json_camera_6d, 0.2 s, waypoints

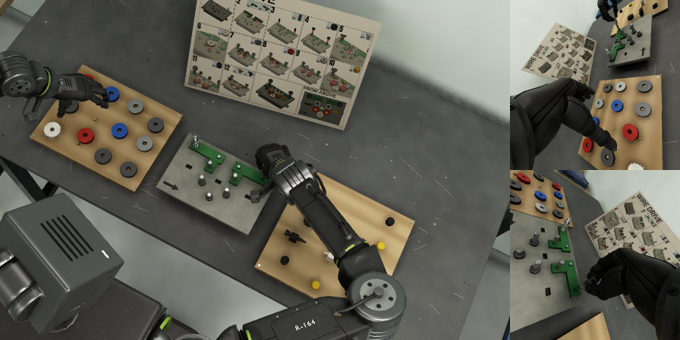R 23 -1 1381, -8 34 94, -30 -91 30, 7, tips 12 30 104, 20 49 105, 5 50 105, -9 36 47, -19 35 43. L -379 -135 1365, -8 36 93, -95 26 -18, 81, tips 13 10 103, 18 -89 104, 3 -90 105, -11 -90 102, -24 -88 86. Base. Camera 1396, 8 -36 -93
{"right": {"position": [0.023, -0.001, 1.381], "rotation": [-0.950, 0.256, -0.179, -0.301, -0.905, 0.300], "gripper": 0.007, "thumb": [0.012, 0.030, 0.104], "index": [0.020, 0.049, 0.105], "middle": [0.005, 0.050, 0.105], "ring": [-0.009, 0.036, 0.047], "little": [-0.019, 0.035, 0.043]}, "left": {"position": [-0.379, -0.135, 1.365], "rotation": [0.303, 0.897, -0.321, -0.950, 0.256, -0.179], "gripper": 0.081, "thumb": [0.013, 0.010, 0.103], "index": [0.018, -0.089, 0.104], "middle": [0.003, -0.090, 0.105], "ring": [-0.011, -0.090, 0.102], "little": [-0.024, -0.088, 0.086]}, "base": [0.000, 0.000, 0.000]}

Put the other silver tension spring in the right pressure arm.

{"right": {"position": [0.022, 0.001, 1.388], "rotation": [-0.950, 0.256, -0.179, -0.301, -0.905, 0.300], "gripper": 0.000, "thumb": [0.012, 0.038, 0.102], "index": [0.019, 0.047, 0.104], "middle": [0.005, 0.044, 0.102], "ring": [-0.009, 0.035, 0.048], "little": [-0.018, 0.035, 0.043]}, "left": {"position": [-0.378, -0.135, 1.365], "rotation": [0.303, 0.898, -0.321, -0.950, 0.256, -0.179], "gripper": 0.081, "thumb": [0.013, 0.010, 0.103], "index": [0.018, -0.089, 0.104], "middle": [0.003, -0.090, 0.105], "ring": [-0.011, -0.090, 0.102], "little": [-0.024, -0.088, 0.086]}, "base": [0.000, 0.000, 0.001]}
